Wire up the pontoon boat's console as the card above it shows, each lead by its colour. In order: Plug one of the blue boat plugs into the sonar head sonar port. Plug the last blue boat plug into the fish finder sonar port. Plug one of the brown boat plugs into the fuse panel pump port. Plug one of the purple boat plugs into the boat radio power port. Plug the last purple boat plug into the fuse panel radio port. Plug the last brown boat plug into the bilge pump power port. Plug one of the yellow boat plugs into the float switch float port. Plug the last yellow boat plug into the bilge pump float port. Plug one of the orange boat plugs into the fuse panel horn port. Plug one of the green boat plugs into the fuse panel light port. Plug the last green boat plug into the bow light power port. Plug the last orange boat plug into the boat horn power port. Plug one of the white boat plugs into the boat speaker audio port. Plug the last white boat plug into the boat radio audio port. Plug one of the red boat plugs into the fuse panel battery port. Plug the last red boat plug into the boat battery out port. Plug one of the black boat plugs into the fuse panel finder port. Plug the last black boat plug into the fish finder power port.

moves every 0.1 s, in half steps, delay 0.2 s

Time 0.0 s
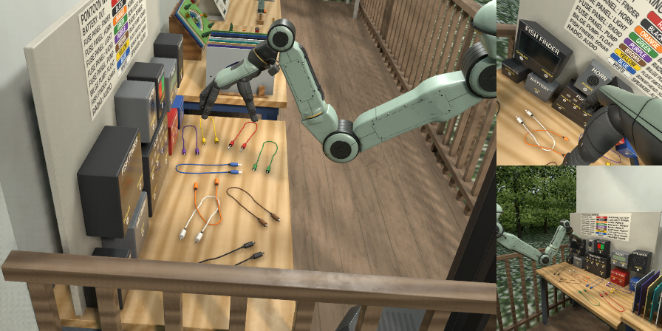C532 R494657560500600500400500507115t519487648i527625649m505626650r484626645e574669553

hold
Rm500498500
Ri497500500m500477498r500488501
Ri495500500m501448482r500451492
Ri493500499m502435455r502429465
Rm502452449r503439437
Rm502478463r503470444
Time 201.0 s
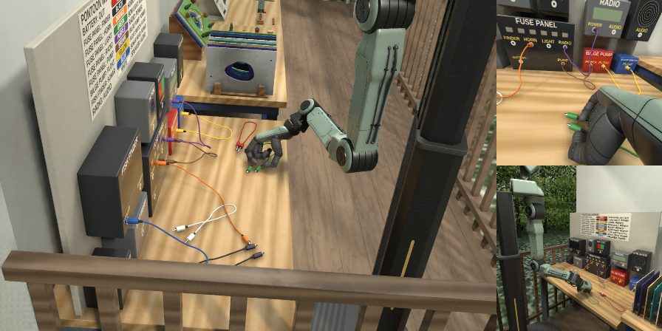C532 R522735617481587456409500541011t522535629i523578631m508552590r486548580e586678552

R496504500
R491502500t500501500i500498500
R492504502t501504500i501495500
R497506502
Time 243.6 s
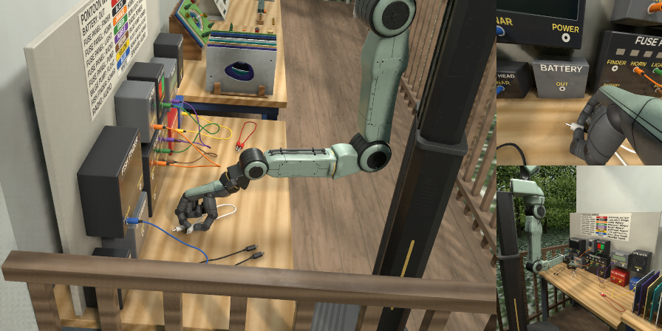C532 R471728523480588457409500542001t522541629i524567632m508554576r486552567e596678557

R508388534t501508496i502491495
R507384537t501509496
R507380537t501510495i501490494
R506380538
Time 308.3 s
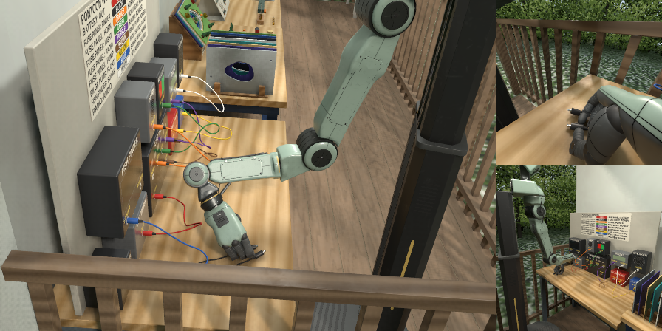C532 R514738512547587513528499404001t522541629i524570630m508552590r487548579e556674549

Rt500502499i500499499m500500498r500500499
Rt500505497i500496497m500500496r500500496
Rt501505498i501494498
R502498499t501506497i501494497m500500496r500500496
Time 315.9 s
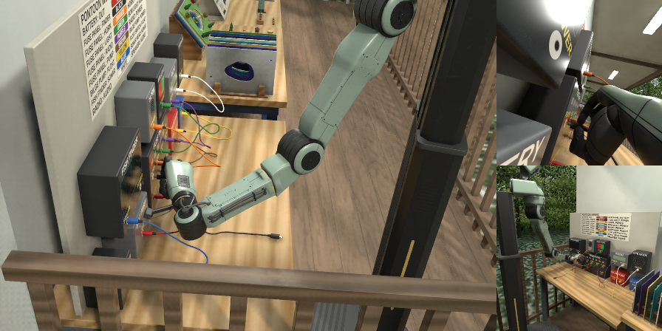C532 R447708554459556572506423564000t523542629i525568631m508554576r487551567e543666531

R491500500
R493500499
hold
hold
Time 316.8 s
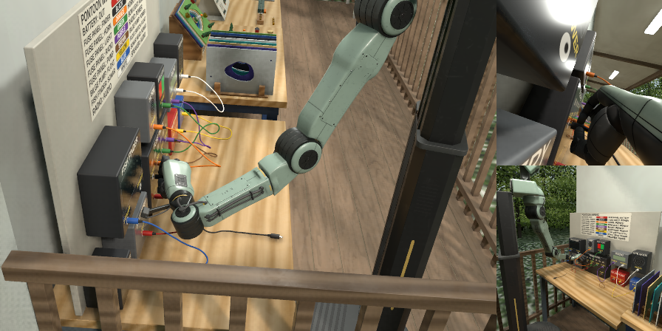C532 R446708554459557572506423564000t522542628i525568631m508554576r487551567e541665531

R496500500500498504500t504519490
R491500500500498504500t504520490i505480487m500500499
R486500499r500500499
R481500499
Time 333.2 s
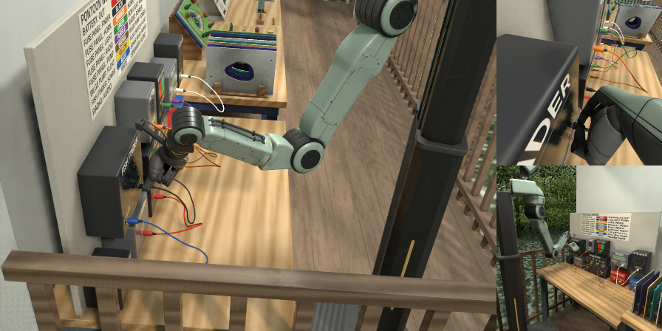C532 R442692515453584473506534594000t521543628i524568631m508554576r487551567e543667535

Rt499499500i499501500
Rt500499500i500501500
Rt501499500i500501500
Rt500497499i499503499
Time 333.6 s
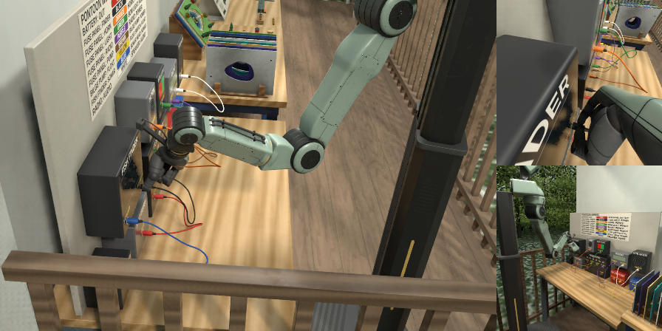C532 R443691515453584473506534594001t520542629i524569632m508554576r487551567e544667535

Rt501492502i499509499m500499504r500499504
Rt501491501i499510499m500499507r500497507
Rt501496500i499506499m500501508r500498509
R505498501i500501500m500500507r500499507
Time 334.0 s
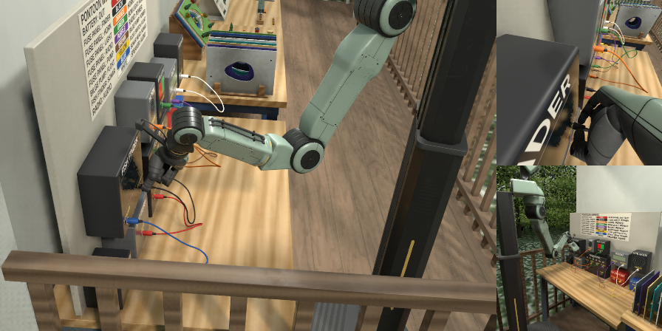C532 R442692515453584472506534594006t521538628i524573631m508553576r487551568e543667535

R527488503t501498499i500502500m500500507r500500505
R553478504t500494501i499506500r500500503
R577476507500492500500t500490501i499509500m500500503
R596482507500484500500t500493500r500500501
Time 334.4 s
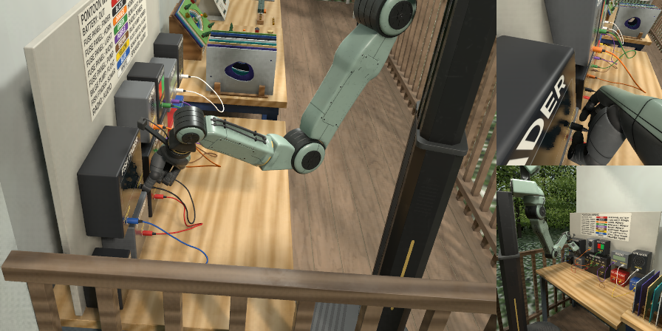C532 R445691516453584472506534594013t522534628i523579631m508553586r487549577e545668535

R610496504499476498500m500500501
R620510496499472498500
R622520492500470500500
R620522489500470500500
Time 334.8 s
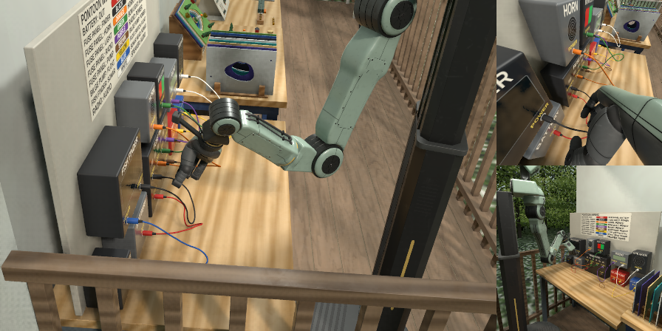C532 R466687516457584467495534594026t522525629i522588631m508553589r487549579e561675541

R609522489499474498500
R592520491499478498500
R570516494499482498500
R551512496499486498500
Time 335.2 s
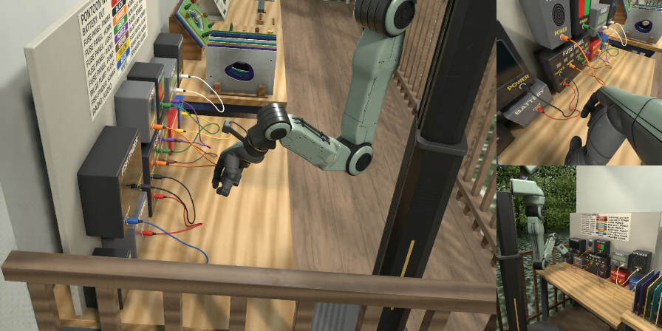C532 R492691514464584459475534591026t522525629i522588631m508553589r487549579e584678553

R529506498499492498500
hold
hold
hold
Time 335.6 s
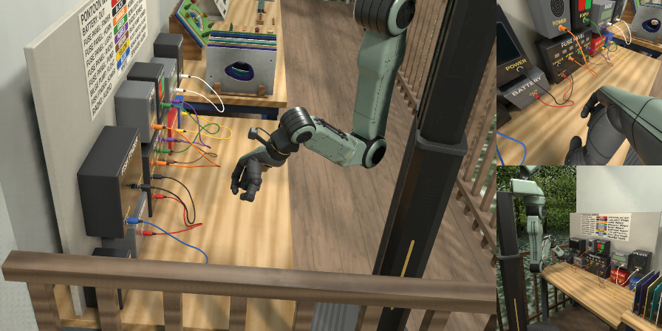C532 R504693513469584455466534588026t522525629i522588631m508553589r487549579e594678561

hold
hold
hold
hold
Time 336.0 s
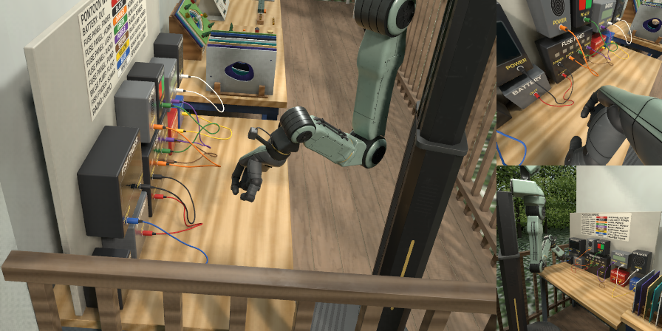C532 R504693513469584455466535588026t522525629i522588631m508553589r487549579e594678561

hold
hold
hold
hold
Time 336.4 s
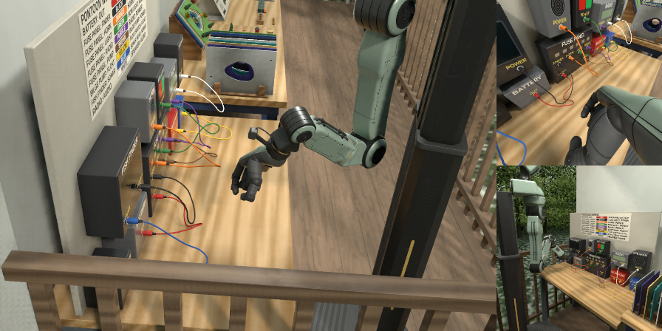C532 R504693513469584455466535588026t522525629i522588631m508553589r487549579e594678561

hold
hold
hold
hold
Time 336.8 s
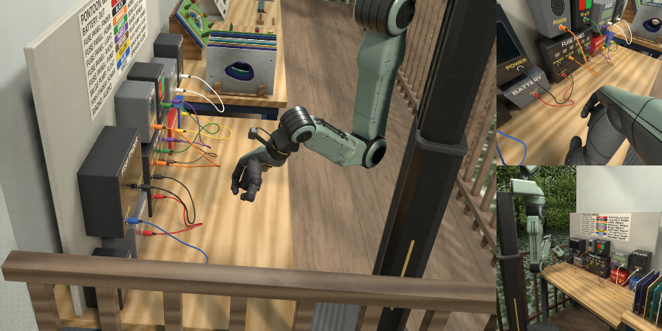C532 R504693513469584455466535588026t522525629i522588631m508553589r487549579e594678561

done
